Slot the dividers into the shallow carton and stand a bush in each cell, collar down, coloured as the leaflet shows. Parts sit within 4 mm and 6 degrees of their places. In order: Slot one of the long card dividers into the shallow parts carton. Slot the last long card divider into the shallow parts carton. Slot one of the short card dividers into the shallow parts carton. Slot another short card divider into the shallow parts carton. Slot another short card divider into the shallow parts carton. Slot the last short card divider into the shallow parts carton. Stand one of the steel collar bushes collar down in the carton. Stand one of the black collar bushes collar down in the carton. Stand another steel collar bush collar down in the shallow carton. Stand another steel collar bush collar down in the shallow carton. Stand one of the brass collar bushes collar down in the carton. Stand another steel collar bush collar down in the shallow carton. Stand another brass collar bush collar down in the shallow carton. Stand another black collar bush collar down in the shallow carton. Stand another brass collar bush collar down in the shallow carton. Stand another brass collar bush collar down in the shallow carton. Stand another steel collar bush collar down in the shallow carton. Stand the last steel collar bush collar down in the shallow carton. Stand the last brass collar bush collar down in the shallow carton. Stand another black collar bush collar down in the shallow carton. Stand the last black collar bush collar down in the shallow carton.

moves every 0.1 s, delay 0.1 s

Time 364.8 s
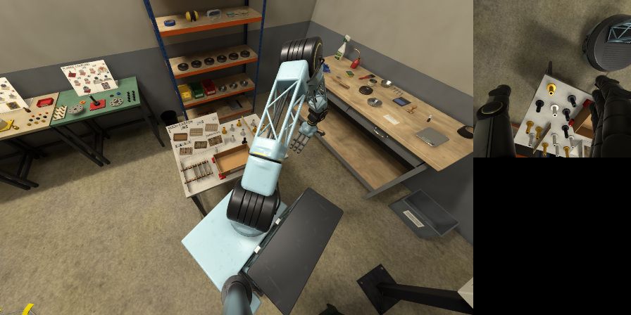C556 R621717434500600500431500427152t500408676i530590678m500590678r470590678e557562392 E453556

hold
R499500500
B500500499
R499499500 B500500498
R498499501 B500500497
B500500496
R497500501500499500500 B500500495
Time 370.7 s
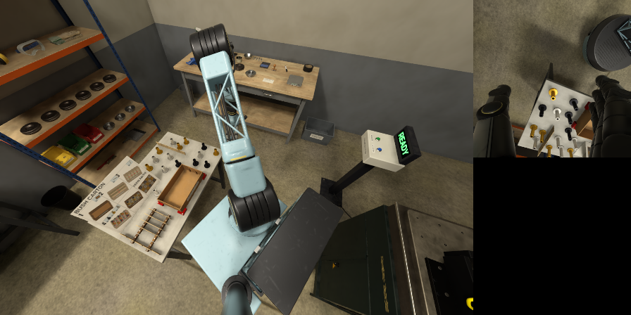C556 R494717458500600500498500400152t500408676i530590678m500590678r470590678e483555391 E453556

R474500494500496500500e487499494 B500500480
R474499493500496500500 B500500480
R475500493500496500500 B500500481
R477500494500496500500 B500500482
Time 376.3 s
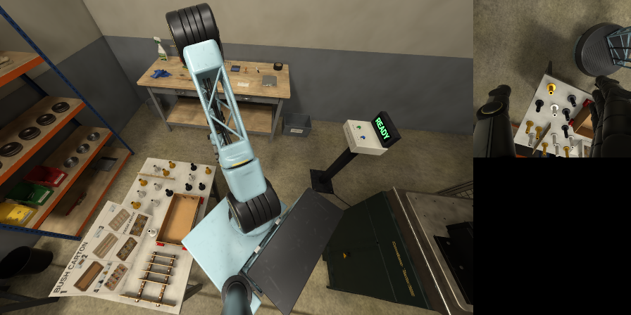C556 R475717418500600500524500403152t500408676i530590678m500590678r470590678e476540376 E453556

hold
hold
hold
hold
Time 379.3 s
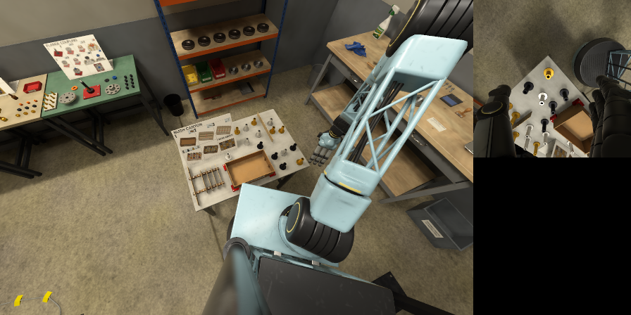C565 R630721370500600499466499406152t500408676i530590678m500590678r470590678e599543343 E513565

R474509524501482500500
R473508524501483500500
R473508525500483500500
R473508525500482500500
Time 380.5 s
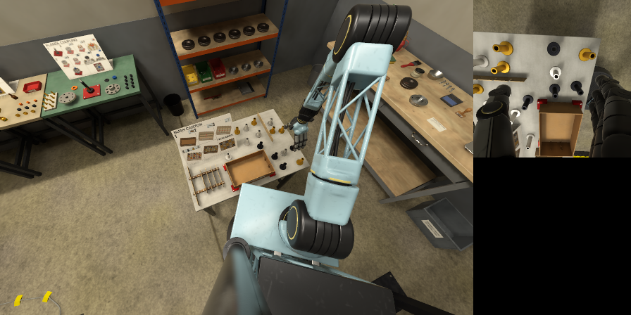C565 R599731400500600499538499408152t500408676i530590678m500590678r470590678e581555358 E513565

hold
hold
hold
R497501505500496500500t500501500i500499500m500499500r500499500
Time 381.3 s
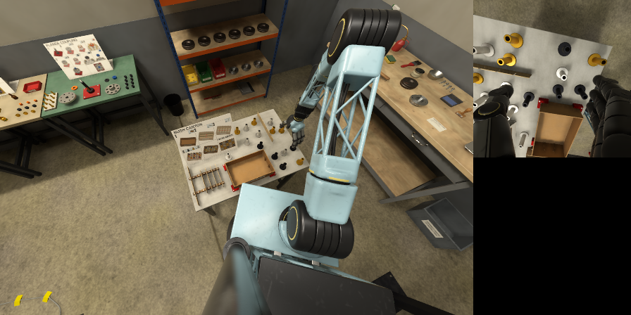C565 R595733407500600500555500416143t500415676i530582679m500582679r470582679e579559360 E513565

R486507520500483500500t500509499i500489499m500489499r500489499
R487506521500483500500t500507500i500489500m500489500r500489500
R488505522500483500500t500506500i500489500m500489500r500489500
R488506521501484500500t500506500i500489500m500489500r500489500e503512506
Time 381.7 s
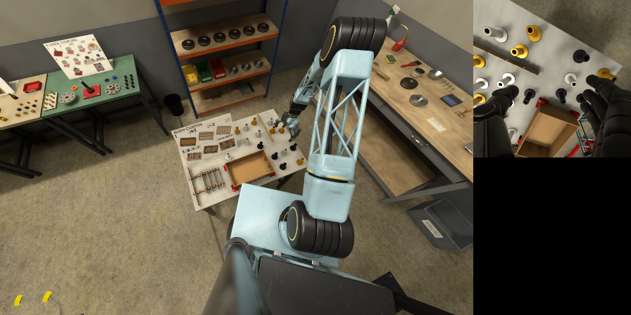C565 R589735416501600499574499433121t500425676i530568678m500568678r470568678e577564364 E513565

R488506521501484501500t500507500i500489500m500489500r500489500e504512505
R489506521500483501500t500508499i500489500m500489500r500489500e502514506
R487507521500483500500t500509499i500489500m500489500r500489500e500515507
R486508522501484500500t500510499i500488500m500488500r500488500
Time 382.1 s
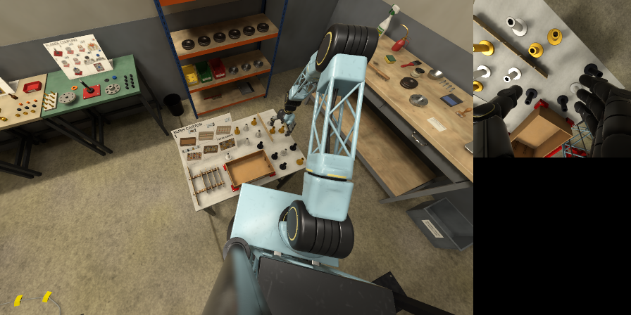C565 R584738425500600499589500454099t500433676i530555678m500555678r470555678e578570366 E513565

R486508522501484500500t500510500i500488500m500488500r500488500
R488507521500483500500t500510500i500488500m500488500r500488500
R487507520500483500500t500511500i500488500m500488500r500488500
R487507520501483500500t500510500i500488500m500488500r500488500
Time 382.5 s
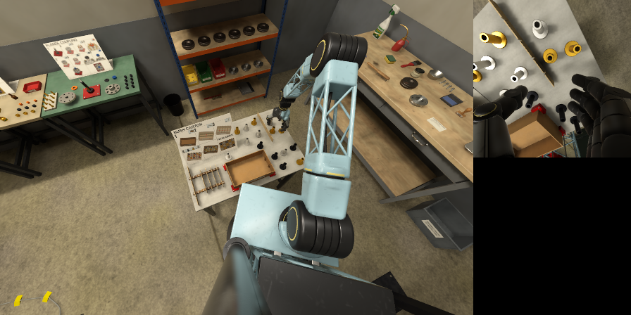C565 R578741435500600499597500477074t500444676i530541678m500541678r470541678e578577370 E513565

R487507521501483500500t500511500i500488500m500488500r500488500
R487507521500484500500t500511500i500489500m500489500r500489500
R487508521500484500500t500512500i500495500m500495500r500495500
R487508521501483500500t500512500i500496500m500496500r500496500
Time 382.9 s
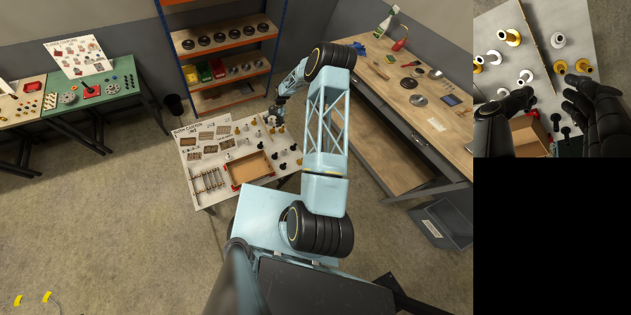C565 R573745444501600499600499503050t500456676i530529678m500529678r470529678e577585373 E513565

R487508521501483501500t500512500
R487507521501483500500t500512500i500498500m500498500r500498500
R488507520500484500500t500503500i500497500m500497500r500497500
R490505516500488500500t500510497i500493498m500493498r500493498
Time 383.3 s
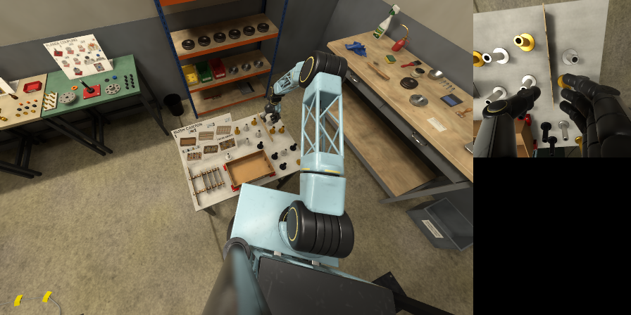C565 R567748453500600500596500528036t500468676i530527678m500527678r470527678e576594375 E513565

R494503509501492500500t500502500i500499500m500499500r500499500
R498501504501496500500t500503500i500499500m500499500r500499500
Rt500507499i500498500m500498500r500498500
Rt500500501i500503501m500503501r500503501
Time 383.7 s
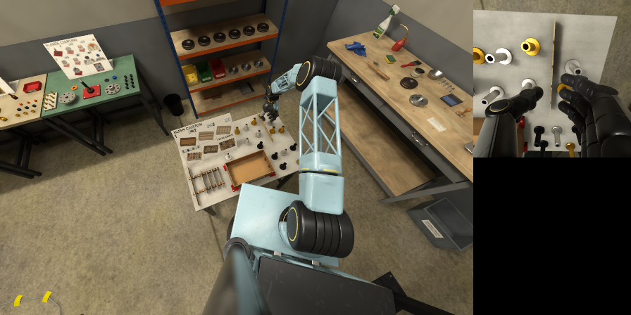C565 R566749456500600500594500535029t500472675i530524678m500524678r470524678e575596376 E513565

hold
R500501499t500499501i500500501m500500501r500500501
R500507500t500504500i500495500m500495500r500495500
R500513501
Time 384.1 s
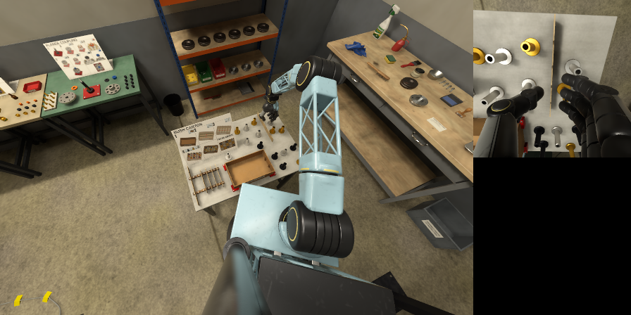C565 R566750456500600500594500535028t500473676i530524678m500524678r470524678e575597376 E513565

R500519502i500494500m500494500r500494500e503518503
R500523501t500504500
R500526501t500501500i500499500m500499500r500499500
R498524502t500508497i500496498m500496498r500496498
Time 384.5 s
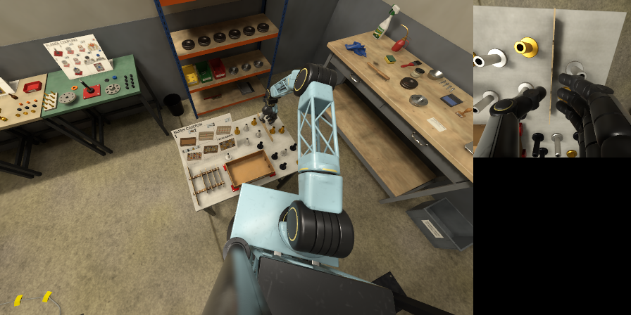C565 R566760456500600500594500535018t500477675i530519678m500519678r470519678e575606378 E513565

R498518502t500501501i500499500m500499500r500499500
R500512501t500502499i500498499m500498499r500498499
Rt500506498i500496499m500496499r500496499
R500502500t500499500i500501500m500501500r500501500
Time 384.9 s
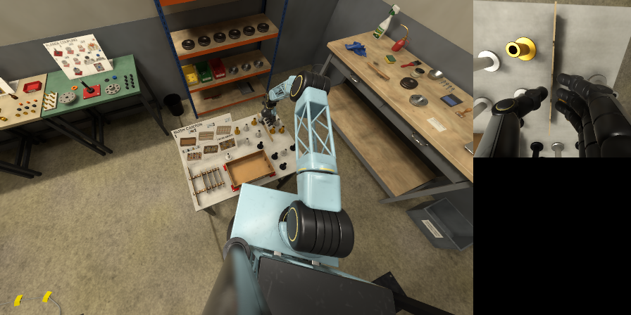C565 R565765457500600500594500535012t500481674i530516677m500516677r470516677e575612378 E513565

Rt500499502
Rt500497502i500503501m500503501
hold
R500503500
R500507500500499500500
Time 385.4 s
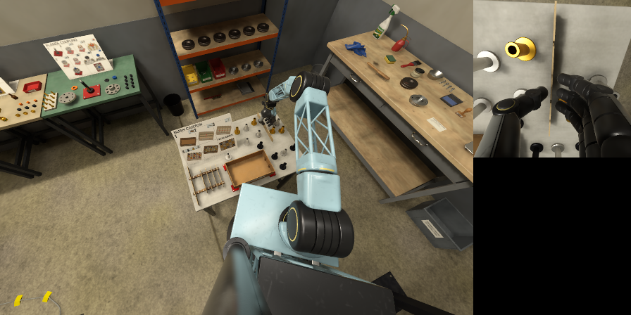C565 R565765457500600500594500535015t500480676i530518678m500518678r470518678e575612378 E513565

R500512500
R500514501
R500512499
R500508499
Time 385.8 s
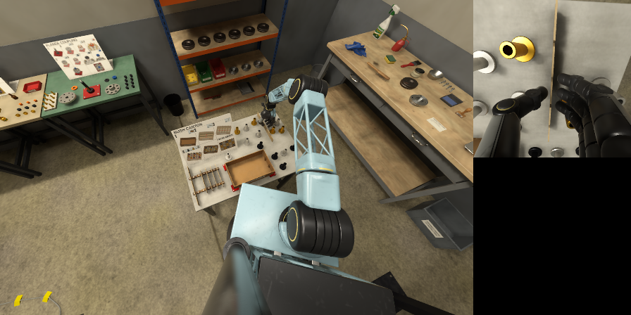C565 R565771457500600500593500535015t500480676i530518678m500518678r470518678e574617379 E513565

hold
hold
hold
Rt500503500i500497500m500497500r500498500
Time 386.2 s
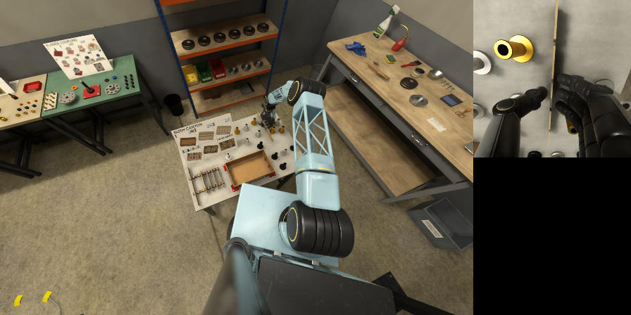C565 R565772457500600500594500535015t500480676i530518678m500518678r470518678e574618379 E513565

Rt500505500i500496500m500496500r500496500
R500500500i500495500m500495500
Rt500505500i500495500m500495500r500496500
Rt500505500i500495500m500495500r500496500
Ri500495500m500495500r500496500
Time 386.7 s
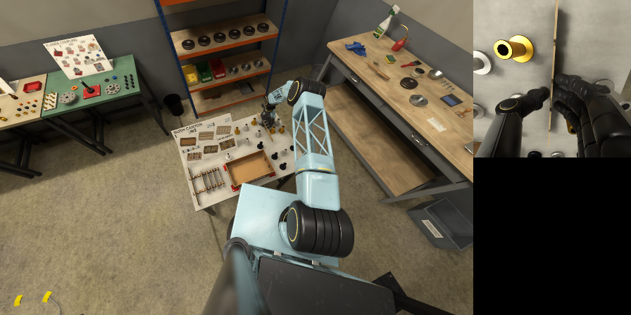C565 R565772457500600500594500535004t500485676i530513678m500513678r470514678e574618379 E513565

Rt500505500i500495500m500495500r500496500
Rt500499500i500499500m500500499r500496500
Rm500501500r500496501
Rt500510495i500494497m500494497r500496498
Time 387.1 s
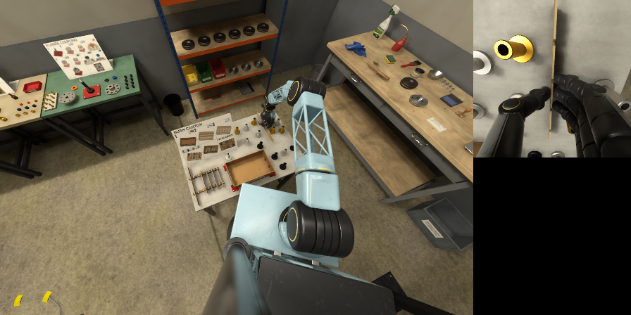C565 R565772457500600500594500535001t500486676i530510679m500510678r470510678e574618379 E513565

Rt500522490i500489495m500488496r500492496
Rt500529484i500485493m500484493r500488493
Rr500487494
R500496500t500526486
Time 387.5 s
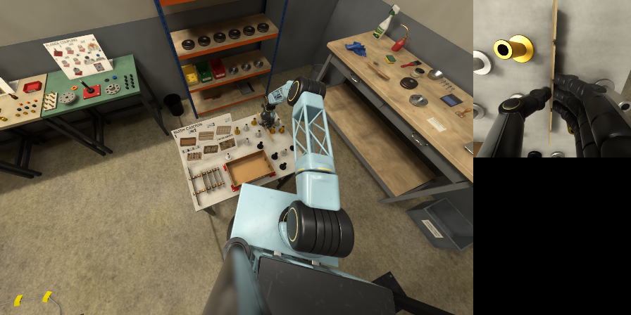C565 R565772457500600500594500535000t500489675i530509678m500509678r470509678e574618379 E513565

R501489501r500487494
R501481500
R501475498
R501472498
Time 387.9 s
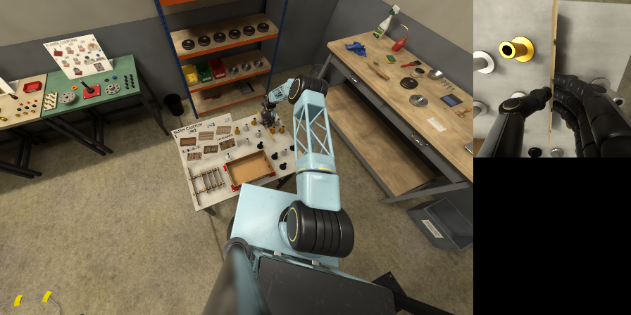C565 R565766457500600500594500535000t500489675i530509678m500509678r470509678e575611378 E513565

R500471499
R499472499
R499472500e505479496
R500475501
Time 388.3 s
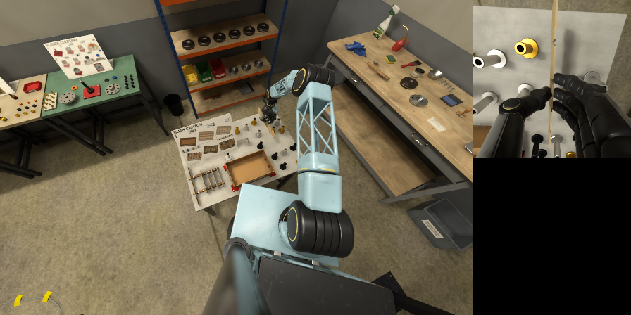C565 R565754457501600501594499535000t500489675i530509678m500509678r470509678e575600377 E513565

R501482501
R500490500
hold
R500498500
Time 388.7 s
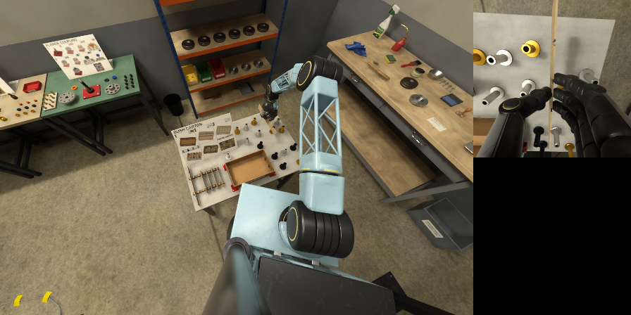C565 R565747457500600500594499535000t500489675i530509678m500509678r470509678e576596376 E513565

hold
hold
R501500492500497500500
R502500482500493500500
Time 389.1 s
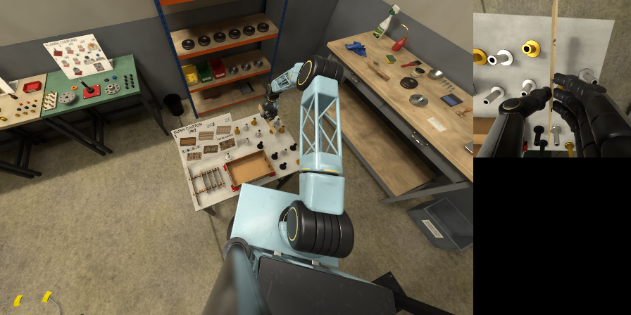C565 R565747457500600500593500536000t500489675i530509678m500509678r470509678e576595375 E513565

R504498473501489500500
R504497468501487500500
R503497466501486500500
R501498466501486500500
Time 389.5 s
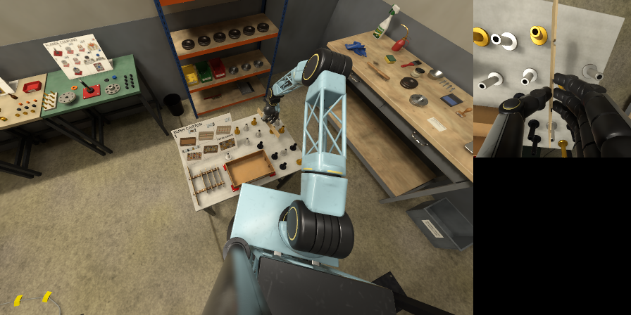C565 R567746445501600502586499551000t500489675i530509678m500509678r470509678e579585372 E513565

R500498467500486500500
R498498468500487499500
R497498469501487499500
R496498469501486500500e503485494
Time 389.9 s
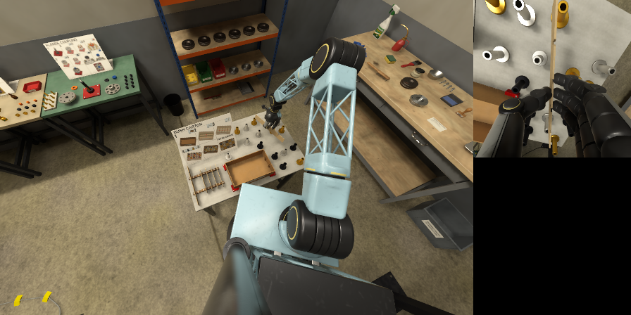C565 R566746431501600503574497568000t500489675i530509678m500509678r470509678e579577369 E513565

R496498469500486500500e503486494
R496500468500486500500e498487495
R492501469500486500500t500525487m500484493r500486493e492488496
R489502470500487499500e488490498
